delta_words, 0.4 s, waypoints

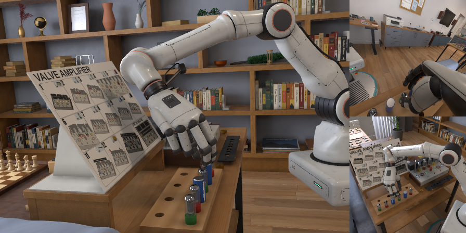R 51 282 862, 28 95 14, 46 0 -89, 32, tips 21 40 177, 34 93 178, 9 93 178, -14 57 93, -30 55 85. Base. Camera 1178, -1 20 98, 100 6 0

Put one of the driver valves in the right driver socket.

R left 1 down 2 near 4 tipaway 1 ccw 11 tipright 1t500500499i500500500m500501500r500500500l500500500 B500500500
